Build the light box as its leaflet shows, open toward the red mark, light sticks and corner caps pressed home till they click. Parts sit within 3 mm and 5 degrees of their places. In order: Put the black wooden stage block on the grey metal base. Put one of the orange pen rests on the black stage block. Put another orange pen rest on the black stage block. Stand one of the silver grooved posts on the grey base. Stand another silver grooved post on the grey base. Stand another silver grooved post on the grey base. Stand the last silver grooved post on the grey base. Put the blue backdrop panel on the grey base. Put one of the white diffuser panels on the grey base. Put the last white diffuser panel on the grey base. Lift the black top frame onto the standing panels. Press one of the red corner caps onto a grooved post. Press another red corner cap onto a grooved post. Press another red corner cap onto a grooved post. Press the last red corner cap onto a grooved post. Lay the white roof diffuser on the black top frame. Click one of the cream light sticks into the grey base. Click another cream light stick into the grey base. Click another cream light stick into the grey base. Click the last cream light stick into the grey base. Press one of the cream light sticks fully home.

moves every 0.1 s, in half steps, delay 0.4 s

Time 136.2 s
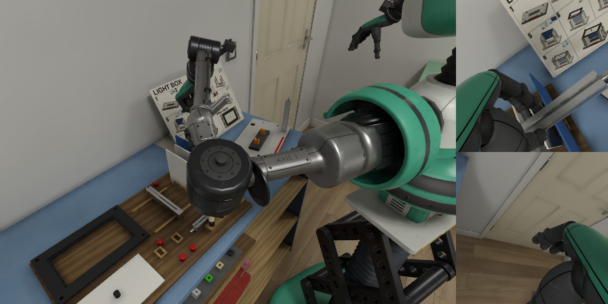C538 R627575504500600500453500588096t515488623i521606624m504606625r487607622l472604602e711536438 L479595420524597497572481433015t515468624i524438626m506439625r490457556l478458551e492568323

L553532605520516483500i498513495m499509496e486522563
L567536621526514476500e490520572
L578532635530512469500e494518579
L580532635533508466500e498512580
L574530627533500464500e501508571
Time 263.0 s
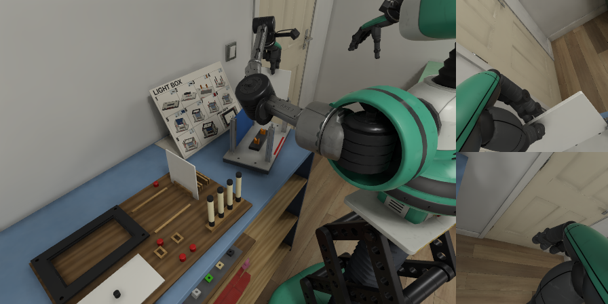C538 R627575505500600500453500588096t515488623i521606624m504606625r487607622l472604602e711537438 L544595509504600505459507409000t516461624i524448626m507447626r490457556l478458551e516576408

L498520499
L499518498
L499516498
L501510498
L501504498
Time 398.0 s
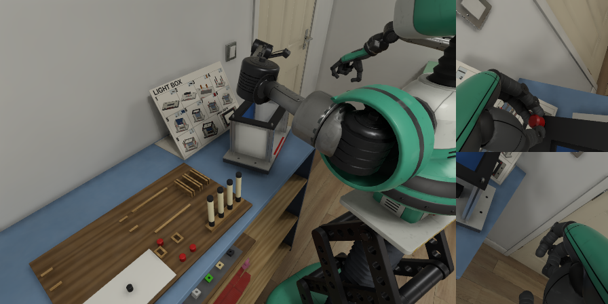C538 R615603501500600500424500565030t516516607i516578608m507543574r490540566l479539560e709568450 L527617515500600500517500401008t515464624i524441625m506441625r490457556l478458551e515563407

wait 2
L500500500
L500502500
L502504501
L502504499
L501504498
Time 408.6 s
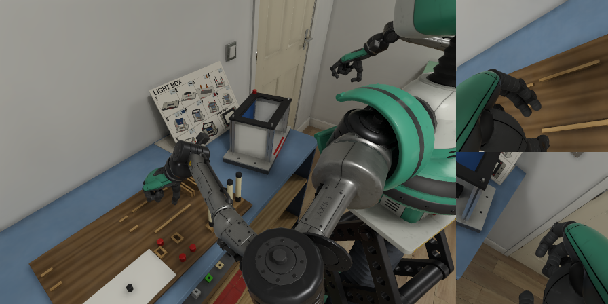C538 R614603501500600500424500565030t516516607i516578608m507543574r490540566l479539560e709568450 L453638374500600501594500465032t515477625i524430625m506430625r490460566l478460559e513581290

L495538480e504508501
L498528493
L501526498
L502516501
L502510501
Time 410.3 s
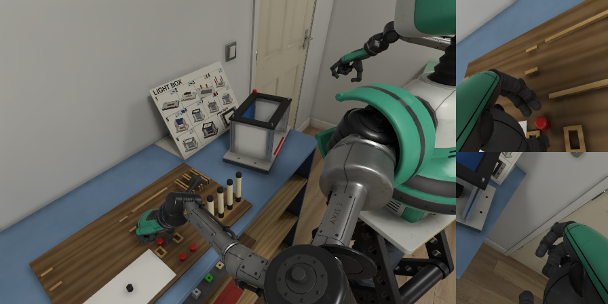C538 R615603501500600500424500565030t516516607i516578608m507543574r490540566l479539560e709568450 L449658359500600501594500465032t515477625i524430625m506430625r490460566l478460559e521583286

L500508500
L500506500
L500504500
hold
hold
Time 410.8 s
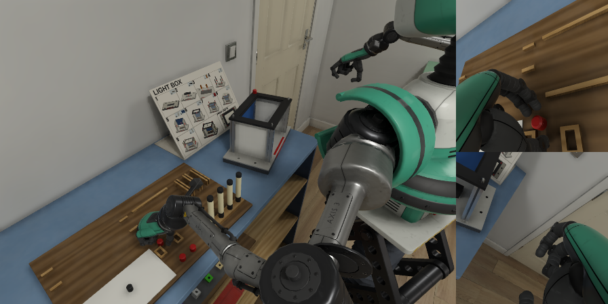C538 R615603501500600500424500565030t516516607i516578608m507543574r490540566l479539560e709568450 L448660360500600501594500465032t515477625i524430625m506430625r490460566l478460559e520583286

hold
Lt500494500i500504501m500504501
hold
Lt500494500i500505500m500505500
Lt500495500i500507500m500506500
Lt500495500i500507500m500506500
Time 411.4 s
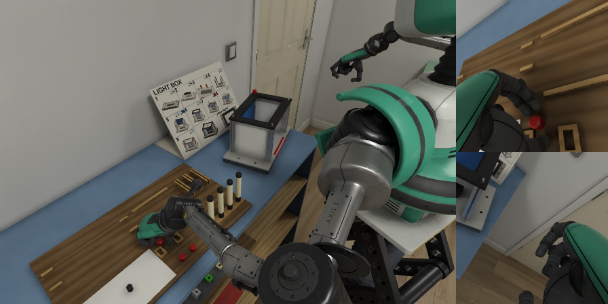C538 R615603501500600500424500565030t516516607i516578608m507543574r490540566l479539560e709568450 L448661360500600501594500465031t515476625i524430625m506430625r490460566l478460559e519583286

Lt500495500i500507500m500505500
Lt500494500i499507500m500506500
Lt500495498i499503499m500502499
Lt501487495i498506497m499505497r500500498l501500498
Lt502480492i498509496m499508495r500500497
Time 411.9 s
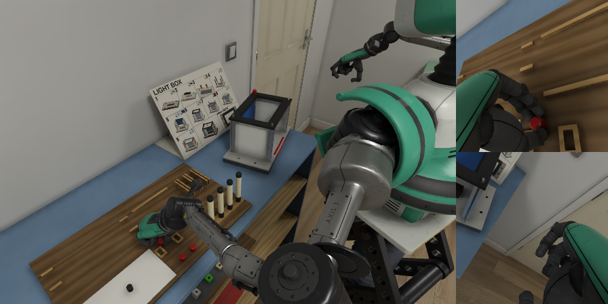C538 R615603501500600500424500565030t516516607i516578608m507543574r490540566l479539560e709568450 L448661360500600501594500465013t515468625i524440626m506439626r490460566l478460559e519583286

Lt502479492i498510496m499509495r500500497l501500497
Lr500500497
Lt501481493m500509496r500500497l500500498
Lr500500497l500500498
hold
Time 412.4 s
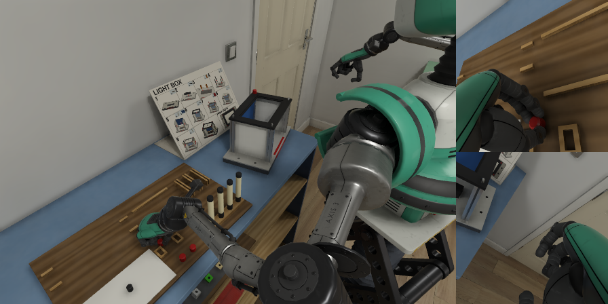C538 R614603501500600500424500565030t516516607i516578608m507543574r490540566l479539560e709568450 L448661360500600501594500465009t516465624i524442626m506440625r490460564l479460558e519583286

Lr500500497l500499498
hold
L502494499r500499497l500499498
L502486499e507504498
L500480500
L499474502r499499499l500499499
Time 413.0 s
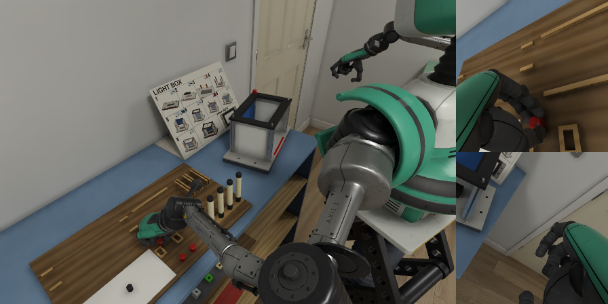C538 R615603501500600500424500565030t516516607i516578608m507543574r490540566l479539560e709568450 L448661360500600501594500465009t515465624i524442625m506440625r490460560l479460554e519583286

L501468513498502499500
L502460528498504499500
L504452545500508500500r500498499
L507442562500510500500e475498514
L507436571500512500500
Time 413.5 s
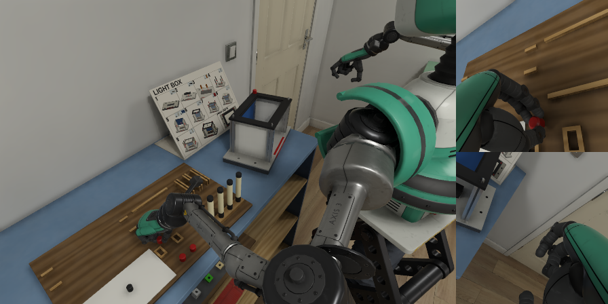C538 R615603501500600500424500565030t516516607i516578608m507543574r490540566l479539560e709567450 L448657360500600501594501465009t515465624i524442625m506440625r490459557l478459552e521583286

L506436568500512500500
L508438567500512500500
L516442569500512500500
L527448572500512500500t501484495i498508497m500508497
L541456574501512498500t500487496i499507498m500507498e463494535
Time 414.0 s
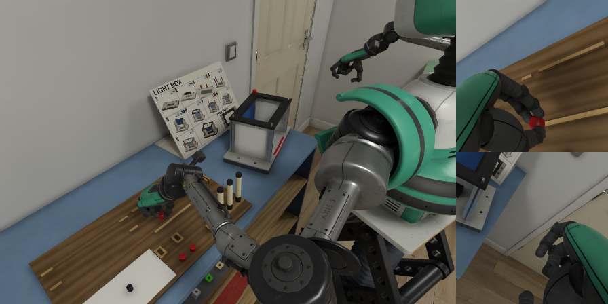C538 R615603501500600500424500565030t516516607i516578608m507543574r490540566l479539560e709568450 L450644373500600500591500458009t515465624i524442625m506440625r490457556l478458551e515581289

L549462574501514498500m500507497
L550466573500514500500t501486495
L550466573500514500500t501487496i498506498
L550468573500514500500
L552468571500514500500
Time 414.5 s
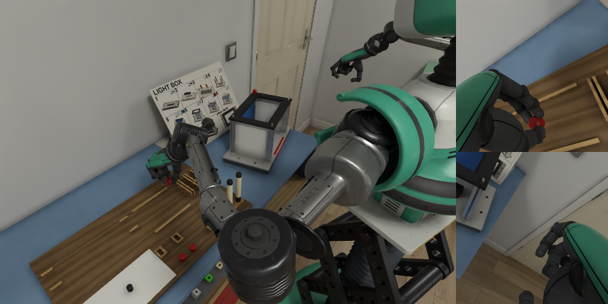C538 R614603501500600500424500565030t516516607i516578608m507543574r490540566l479539560e709568450 L456629391500600500586500448009t515465624i524442625m506440625r490457556l478458551e505578297

L553466569500514500500
L552466571500514500500
L549464574502514499500
L548464572502514499500e473466567
L549466570500514500500
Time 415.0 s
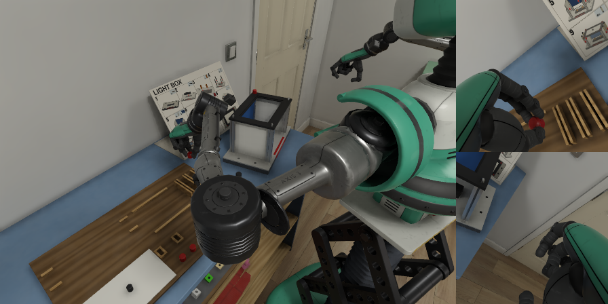C538 R614603501500600500424500565030t516516607i516578608m507543574r490540566l479539560e709568450 L470620411500600500578500438009t514465624i523443626m506440625r490457556l478458551e495573310

L554472567500514500500
L560484567500514500500e488468571
L564488568502512501500
L567494565502512501500
L572498562500514500500
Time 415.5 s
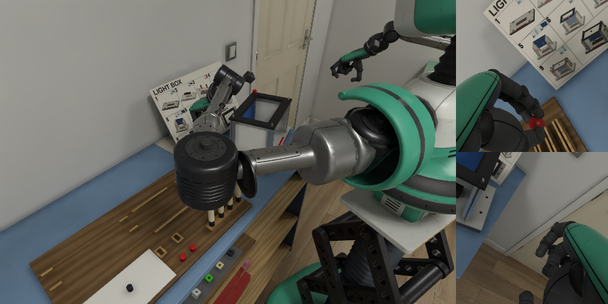C538 R614603501500600500424500565030t516516607i516578608m507543574r490540566l479539560e709567450 L483611430500600500569500428009t514465624i523443626m506440625r490457556l478458551e487565327

L568498559500514500500
L568498561501514498500e508478575
L569498563502514499500
L571498564502512501500t502486495i499507497
L572500562500512500500t502484494i499508497m500509496
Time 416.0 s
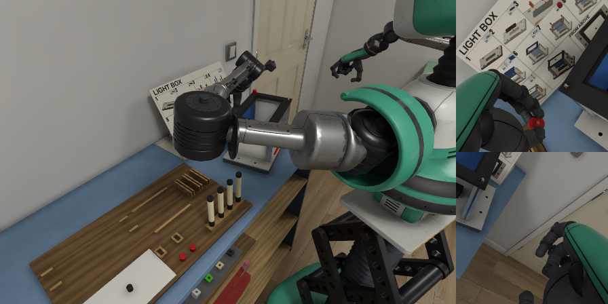C538 R614603501500600500424500565030t516516607i516578608m507543574r490540566l479539560e709568450 L501609448500600500560500420009t514465624i523443625m506440625r490457556l478458551e485558347

L571500564500514500500t502486495i499506498m500508497e528486577
Re500498500 L571500564502514501500t502484494i498507497m500509496
L573498565502514501500t501486496i498506498m500508497
L574494567502514499500t501484495i498507497m500509496
L574504563500514500500t502482494i498508497m500510496
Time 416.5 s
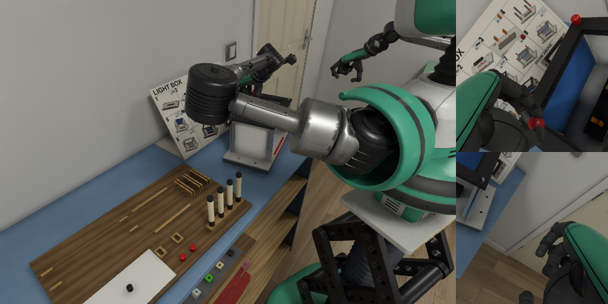C538 R615603501500600500424500565030t516516607i516578608m507543574r490540566l479539560e709568450 L520608465500600500550500413008t515465624i524443625m506440625r490457556l478458551e489554369

L568500561502512501500t502481493i498509496
L566500560502512501500i499509497m499510495
L569502563502514499500e554504559
L566504559501512498500
L559504550500510500500
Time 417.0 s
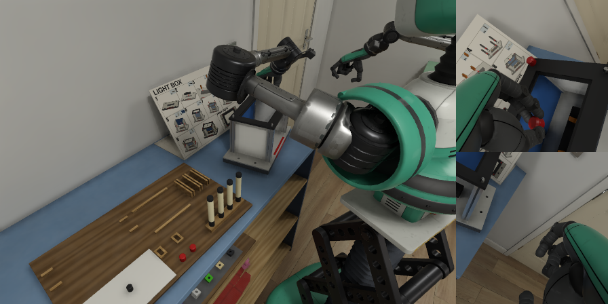C538 R615603501500600500424500565030t516516607i516578608m507543574r490540566l479539560e709568450 L540608482500600500538500408008t515465624i523443625m506440625r490457556l478458551e500551389

L543506537502508501500
L525516522502506501500
L510520509
L501520502
L500514500
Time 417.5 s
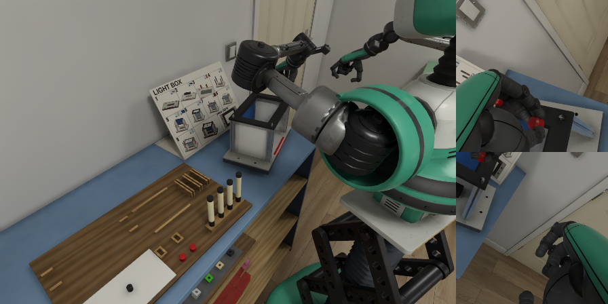C538 R615603501500600500424500565030t516516607i516578608m507543574r490540566l479539560e709568450 L557609498500600499528499404008t515465624i524444625m505440625r490457556l478458551e514553404

L500506500
L500502500
hold
hold
hold
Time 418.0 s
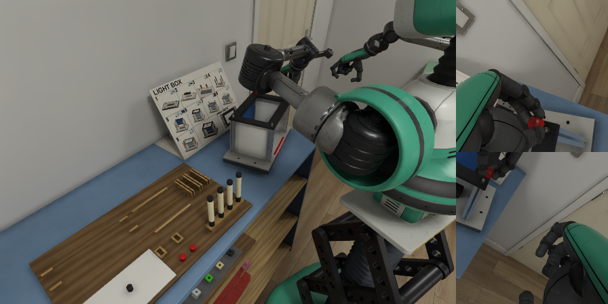C538 R614603501500600500424500565030t516516607i516578608m507543574r490540566l479539560e709568450 L561613501500600500525500403008t515464624i524444625m505440625r490457556l478458551e517556407

hold
L501500498499500502500
L503502497497500503500
L503502497496500505500
L501502496495500505500
L501502496495500505500
L503502497496500505500
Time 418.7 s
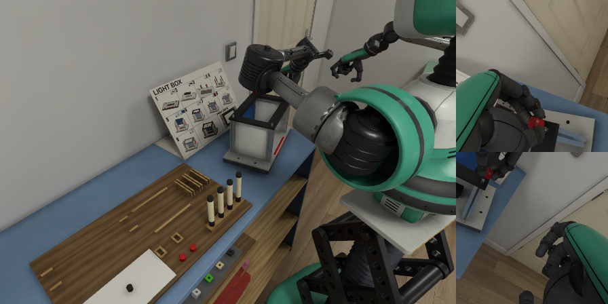C538 R614603501500600500424500565030t516516607i516578608m507543574r490540566l479539560e709568450 L561614501499600500525500403008t515464624i524444625m505440625r490457556l478458551e517556407

L503500497496500505500
L502500499497500503500
L501500498497500503500t503482493m500510495
hold
hold
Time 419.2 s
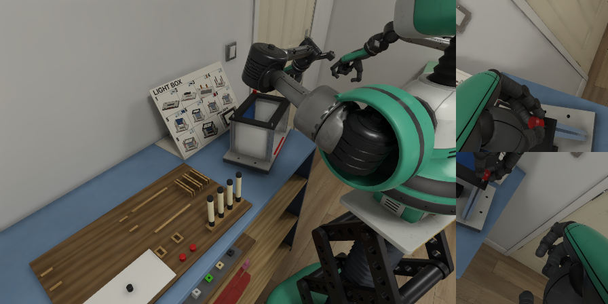C538 R615603501500600500424500565030t516516607i516578608m507543574r490540566l479539560e709568450 L561615500494600496525497403008t515464624i524444625m505440625r490457556l478458551e519556409

hold
L500500500
hold
L502502501
L502504501
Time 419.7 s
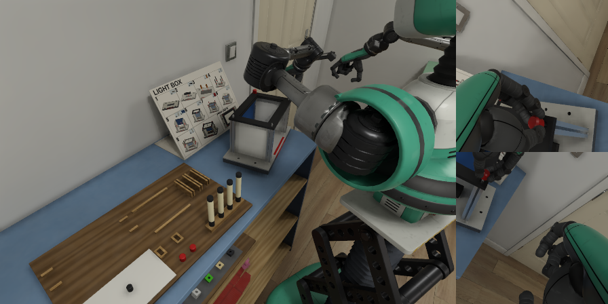C538 R615603501500600500424500565030t516516607i516578608m507543574r490540566l479539560e709568450 L561615499493600494525496403007t515464624i525444625m505440625r490457556l478458551e521556409

L500506500
L500506500
L498506499
L499504498
L501504498i497509496m500510496
hold
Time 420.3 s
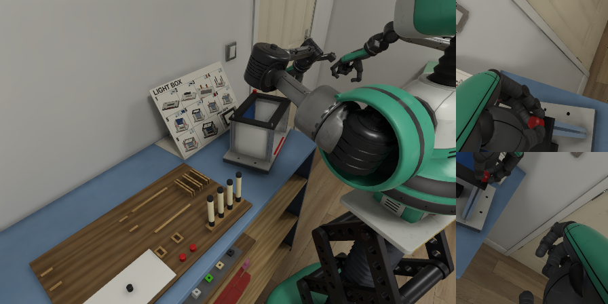C538 R615603501500600500424500565030t516516607i516578608m507543574r490540566l479539560e709568450 L562616500493600494525496403007t515464624i525444625m505440625r490457556l478458551e521556410

hold
hold
hold
L500502500
L500504500e502496501
